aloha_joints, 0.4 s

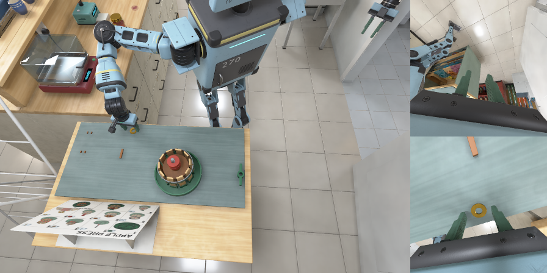R joints 96 135 -111 120 82 -65 -159, 69 -604 39, 0 0 -100, -59 -81 0, 56. L joints 60 118 -61 85 139 -85 -101, 234 640 248, 20 -44 -88, 92 38 2, 34. Torso joints 492. Base. Camera 765 -473 1051, -43 16 -89, 44 90 -4
[1.045, 2.059, -1.061, 1.486, 2.427, -1.477, -1.757, 0.31, 1.680, 2.360, -1.933, 2.090, 1.423, -1.137, -2.771, 0.51, 0.492, 0.000, 0.000, 0.000]

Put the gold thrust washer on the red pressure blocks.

[1.046, 2.061, -1.061, 1.487, 2.427, -1.477, -1.757, 0.31, 1.689, 2.346, -1.977, 2.073, 1.401, -1.096, -2.767, 0.14, 0.492, 0.000, 0.000, 0.000]
